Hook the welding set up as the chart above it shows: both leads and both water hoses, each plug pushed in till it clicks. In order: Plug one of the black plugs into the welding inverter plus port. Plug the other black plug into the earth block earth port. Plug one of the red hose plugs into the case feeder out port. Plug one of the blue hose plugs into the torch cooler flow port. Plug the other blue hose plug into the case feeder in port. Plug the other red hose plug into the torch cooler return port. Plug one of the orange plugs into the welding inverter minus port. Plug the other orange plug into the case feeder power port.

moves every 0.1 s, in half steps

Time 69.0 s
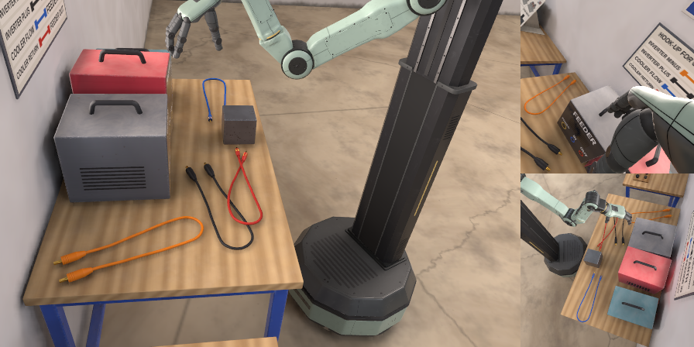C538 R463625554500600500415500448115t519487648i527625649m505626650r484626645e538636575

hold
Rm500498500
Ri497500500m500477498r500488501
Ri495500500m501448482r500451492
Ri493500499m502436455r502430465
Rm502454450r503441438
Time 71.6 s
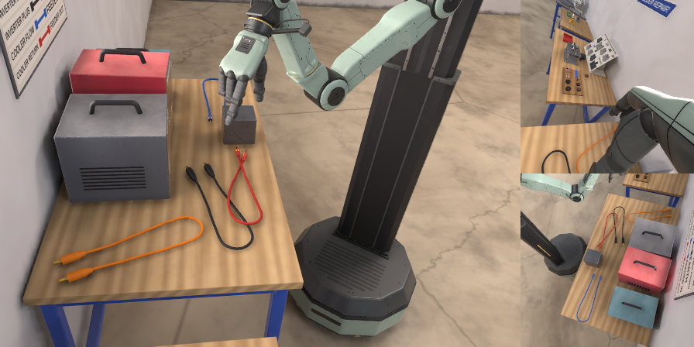C538 R499626474500600500450500414081t520487647i520621650m508553590r487548580e556636528

B500500566
B500500565
B500500563
B500500560
B500500557
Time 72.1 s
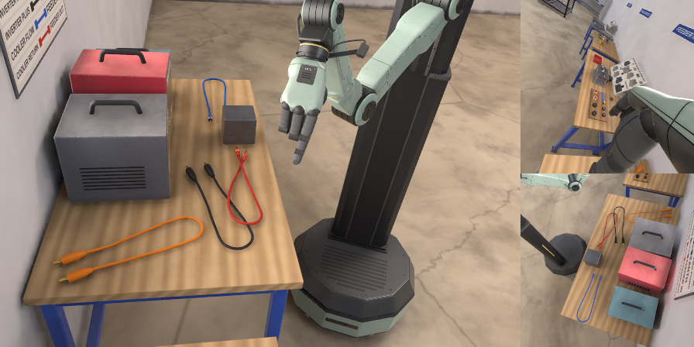C538 R531626443500600500472500404081t520487647i520621650m508553590r487548580e573636509

B500500553
B500500549
B500500544
B500500538
B500500532
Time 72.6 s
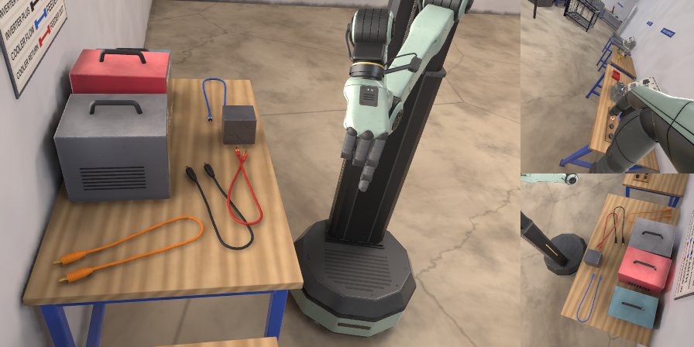C538 R561626425500600500492500400081t520487647i520621650m508553590r487548580e588636498

R498500501 B500500525
B500500519
R497500503 B500500512
B500500506
B503500501
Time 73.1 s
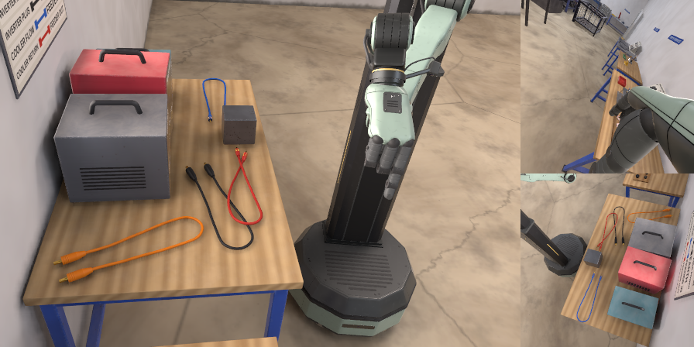C538 R569626421500600500497500400081t520487647i520621650m508553590r487548580e593636495

B508500500
B515500499
B522500499
R500502494 B528500499
B534500500
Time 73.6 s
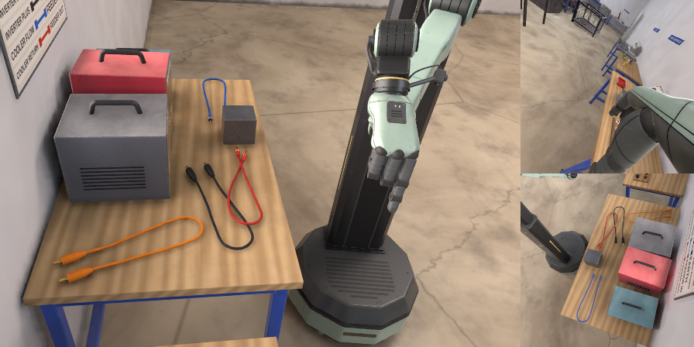C538 R569625412500600500497500400081t520487647i520621650m508553590r487548580e593636486

B540500500
B545500500
B549500500
B553500500
B557500500
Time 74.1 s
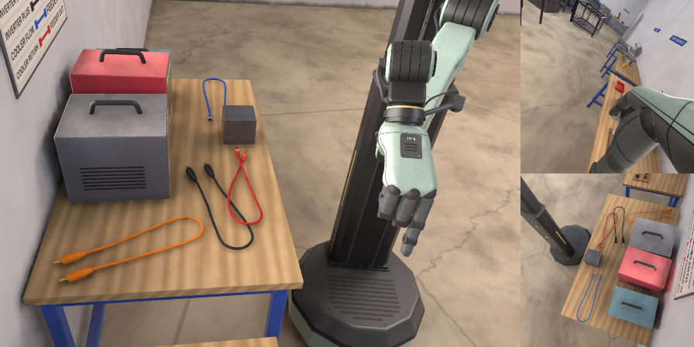C538 R568625383500600500497500400081t520487647i520621650m508553590r487548580e592636460

B560500499
B561500499
B562500500
B562500500
B562500500
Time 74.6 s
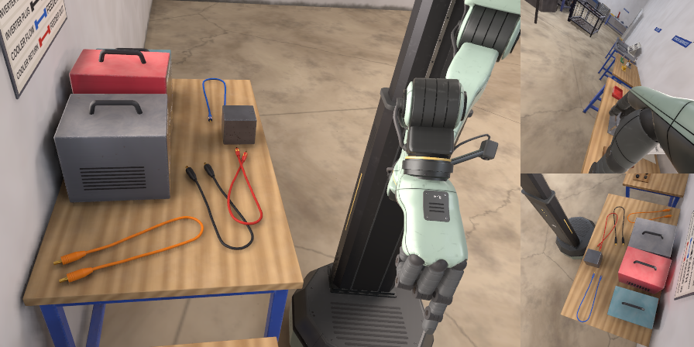C538 R567625351500600500497500400081t520487647i520621650m508553590r487548580e591636426

B561500500
B559500500
B557500500
B553500500
B549500500
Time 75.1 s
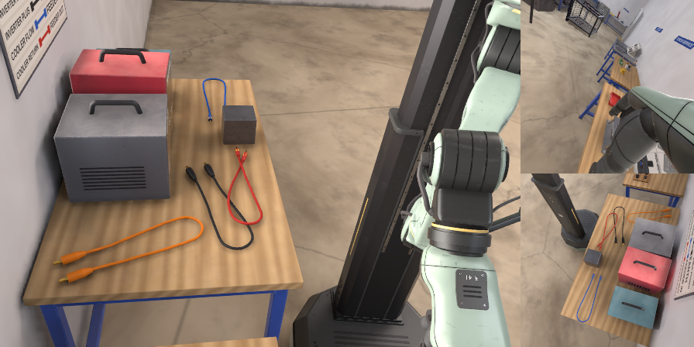C538 R565626316500600500497500400081t520487647i520621650m508553590r487548580e590636393

B544500499
B540500499
B534500500
B528500500
B521500500
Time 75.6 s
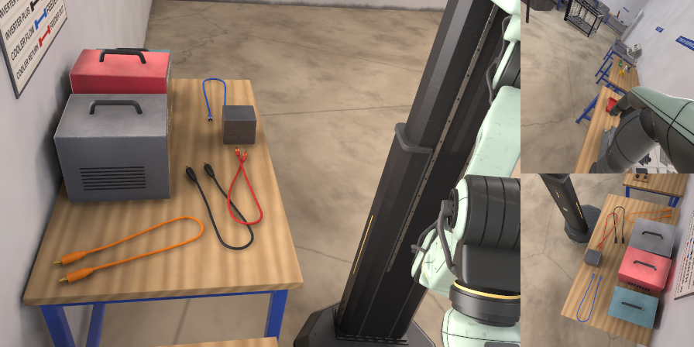C538 R564626297500600500497500400081t520487647i520621650m508553590r487548580e589636372

B515500500
B508500500
hold
hold
hold
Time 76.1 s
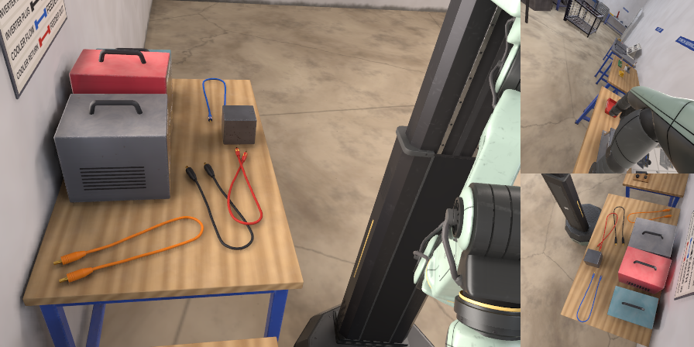C538 R564625294500600500497500400081t520487647i520621650m508553590r487548580e589636368

B500500498
B500500495
B500500491
B500500487
B500500484
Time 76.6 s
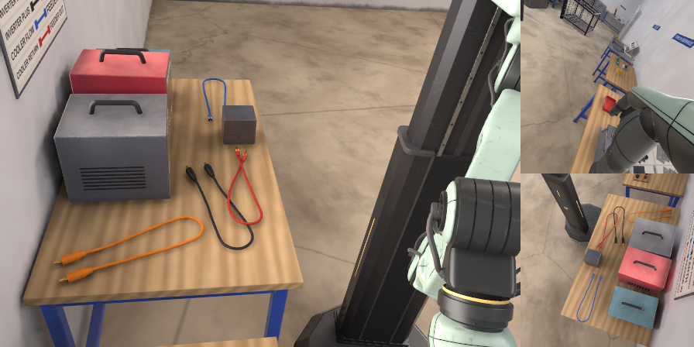C538 R559625296500600500493500400081t520487647i520621650m508553590r487548580e586636369

B500500480
B500500476
R497500500 B500500473
B500500470
B500500467
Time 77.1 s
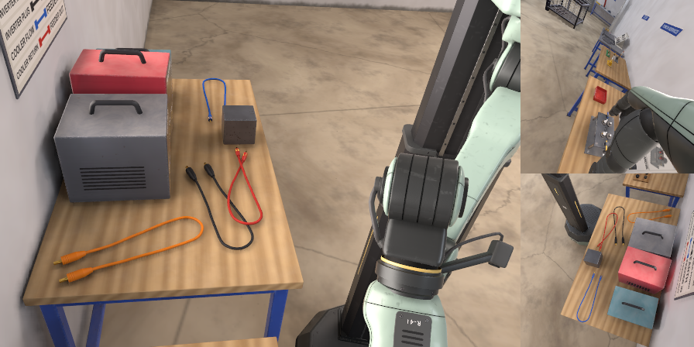C538 R543625305500600500483500401081t520487647i520621650m508553590r487548580e578636374

B500500463
B500500460
B500500457
B500500454
B500500452
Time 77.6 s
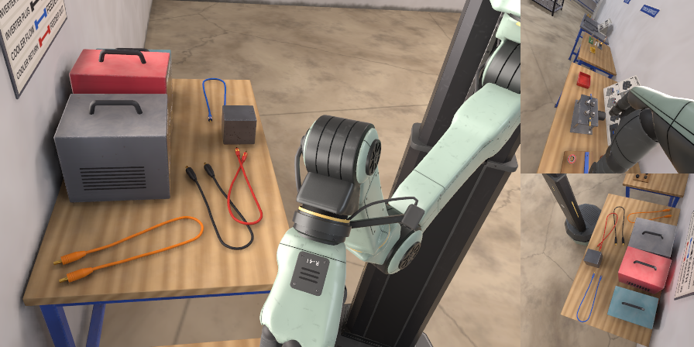C538 R521625320500600500469500405081t520487647i520621650m508553590r487548580e565636385

B500500449
B500500446
R500500503 B500500444
B500500442
B500500440
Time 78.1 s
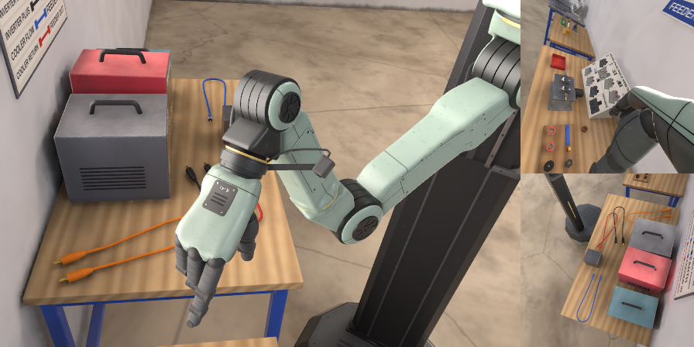C538 R492626351500600500448500415081t520487647i520621650m508553590r487548580e551636401

B500500438
B500500436
B500500434
B500500433
B500500433
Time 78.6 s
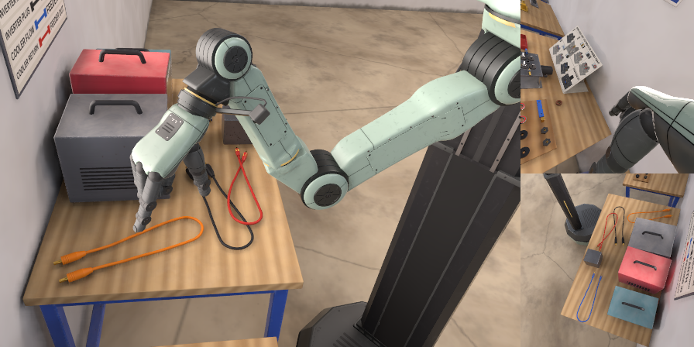C538 R469626390500600500428500431081t520487647i520621650m508553590r487548580e540636424

B500500432
B500500431
B500500430
B500500429
B500500429
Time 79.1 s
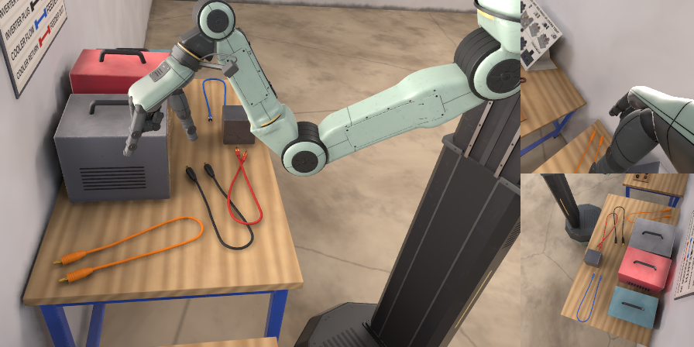C538 R457626438500600500412500453081t520487647i520621650m508553590r487548580e534636451

B500500430
B500500430
B500500430
B500500431
B500500433
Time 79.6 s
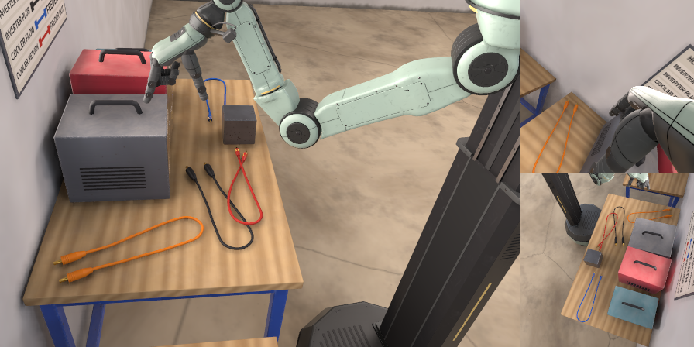C538 R458626486500600500402500479081t520487647i520621650m508553590r487548580e536636478

B500500433
B500500434
B500500436
B500500437
B500500439
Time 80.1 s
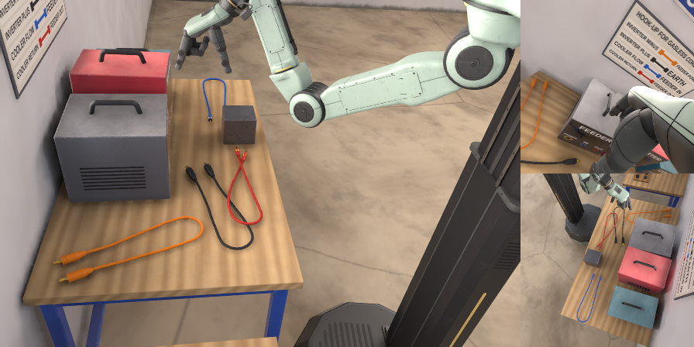C538 R469626526500600500400500501081t520487647i520621650m508553590r487548580e544636503

B500500441
B500500443
B500500445
B500500448
B500500451
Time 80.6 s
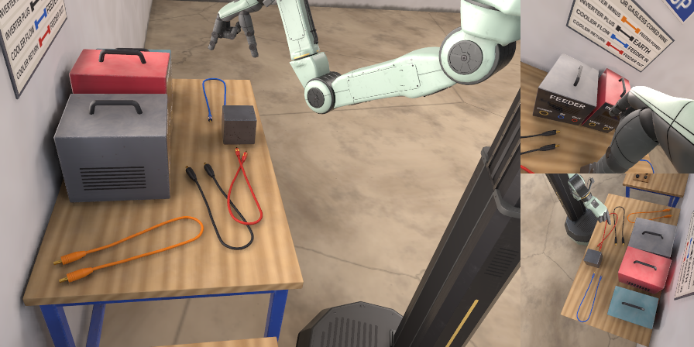C538 R490626563500600500403500525081t520487647i520621650m508553590r487548580e556636521

R499500498 B500500453
B500500456
B500500459
B500500462
B500500465
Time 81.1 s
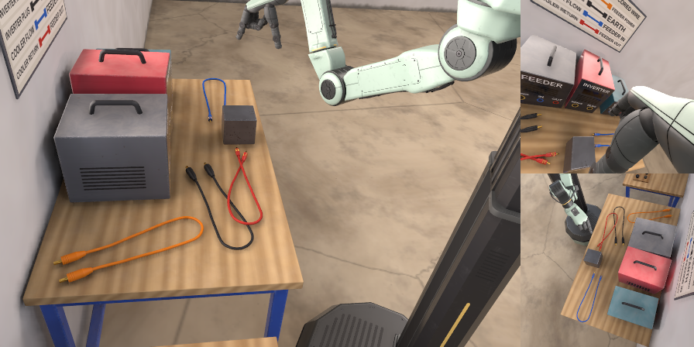C538 R509626585500600500409500540081t520487647i520621650m508553590r487548580e567636534

B500500468
B500500472
R499500498 B500500475
B500500479
B500500482
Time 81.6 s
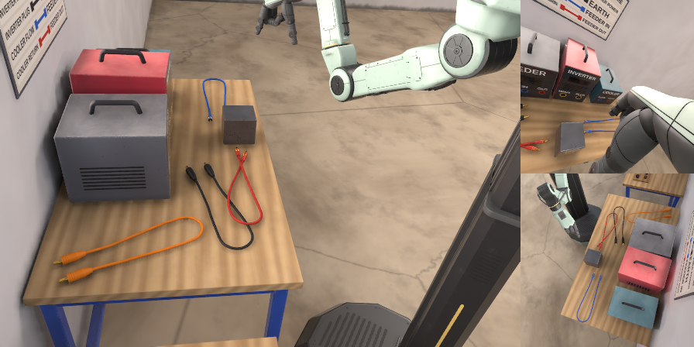C538 R522626597500600500413500549081t520487647i520621650m508553590r487548580e576636540

R497498497 B500500486
B500500490
B500500494
R500500500
hold
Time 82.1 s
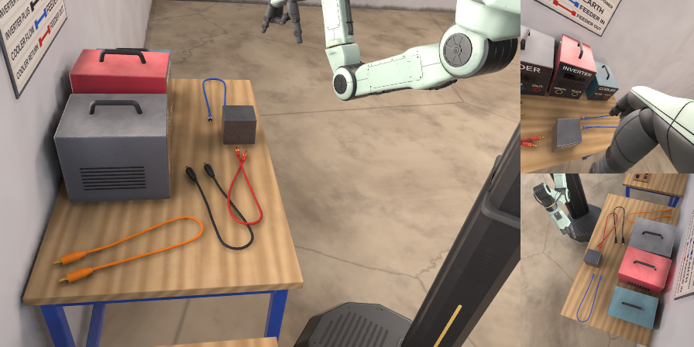C538 R526625600500600500414500552081t520487647i520621650m508553590r487548580e578636542

hold
R500502500
R500510500e500510500
R500524500e500524500
R500538500e500538500
R500548500e502546499
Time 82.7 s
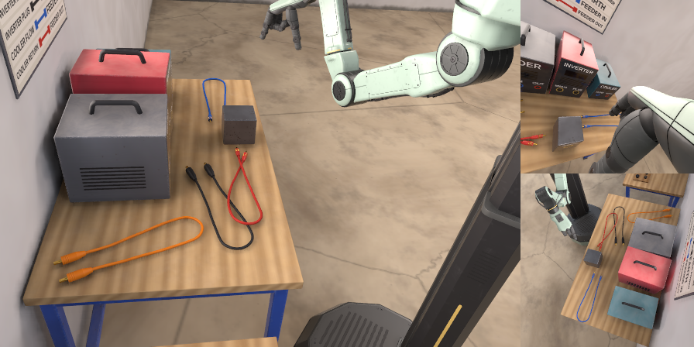C538 R525632600500600500414500552081t520487647i520621650m508553590r487548580e578641542

R500552500e502550496
R500546500e500544497
R500540497e500540500
R500540497e500540500
R500540500e500540500
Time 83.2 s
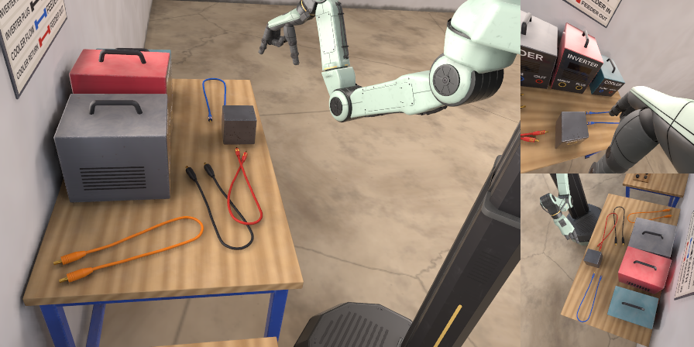C538 R525645599500600500414500552081t520487647i520621650m508553590r487548580e579654541

R500538500e500538500
R500536500e498536501
R501538502e501538502
R501538502e501538502
R500534500e498536501
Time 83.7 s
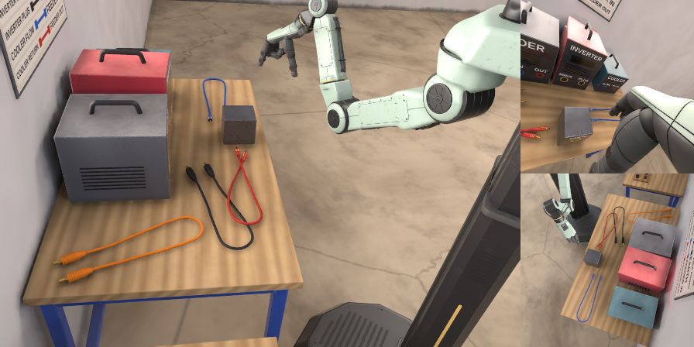C538 R526656600500600500414500552081t520487647i520621650m508553590r487548580e579665542

R499524498e497530505
R499512498
hold
hold
hold
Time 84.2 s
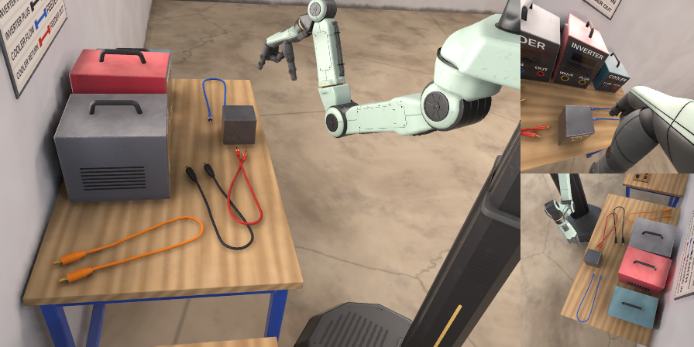C538 R525658599500600500414500552081t520487647i520621650m508553590r487548580e578669542

hold
R495502494500506503500t500501500i500503499
R490502485500514506500i500501500
R488504476501520507500t500503501
R485506473501526507500t500504501i500499500
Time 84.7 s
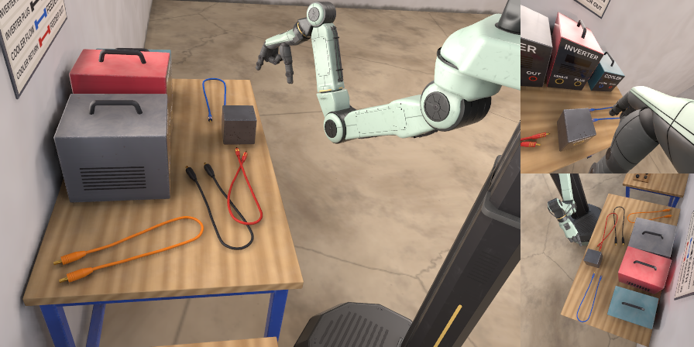C538 R523659596495600500421496562079t520489648i520621650m508553590r487548580e577672539

R482508473499528508500
R482510473501528510500t500503500
R482512473501528510500t500504501i500497501
R481514472499528508500t500511502i500489502m500500498r500500498
R479516473499528508500t500503500i500497500m500499500r499500500
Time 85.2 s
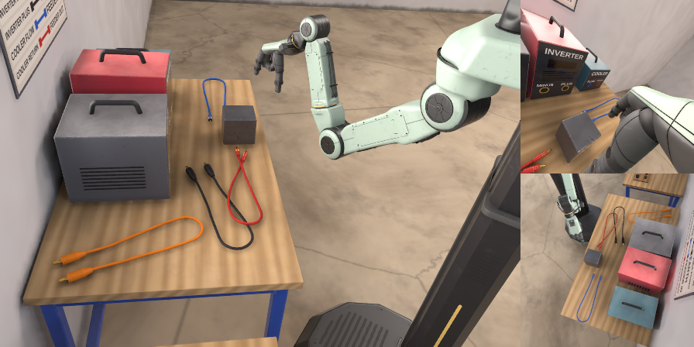C538 R518661589487599502440490579069t520496650i520616651m508553589r487548579e574680529

R479518473501528510500t500506501i500495501m500500499r500500499
R480518470501528510500t500517501i500484501m500500497r500500497
R478520469499528508500t500498499i500501499m500500501r500500501
R477522470499530508500t500496498i500505498r500500502
R475522471501530510500t500493498i500507498
